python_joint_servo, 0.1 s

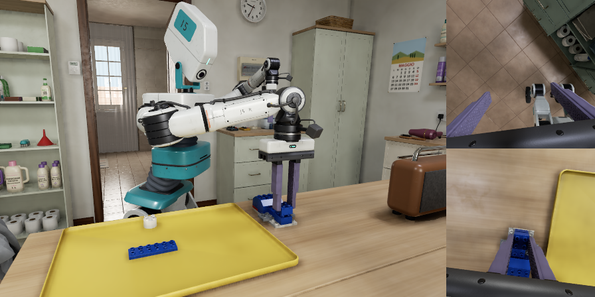R joints 89 56 -77 81 87 -102 76, 514 -384 54, 0 0 -100, -78 -62 0, 30. L joints 131 61 -97 107 -61 111 -121, 368 300 218, 0 -1 -100, 15 -99 1, 128. Torso joints 283. Base. Camera 570 -1047 315, -31 93 -18, 95 31 1
right.servo_j([1.557, 0.982, -1.339, 1.422, 1.527, -1.785, 1.331])
right.gripper.move(0.030)
left.servo_j([2.285, 1.063, -1.684, 1.864, -1.069, 1.946, -2.110])
left.gripper.move(0.128)
torso.move(0.283)
base.move(0.000, 0.000, 0.000)

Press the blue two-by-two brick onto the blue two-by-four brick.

right.servo_j([1.556, 0.985, -1.339, 1.427, 1.527, -1.784, 1.334])
right.gripper.move(0.001)
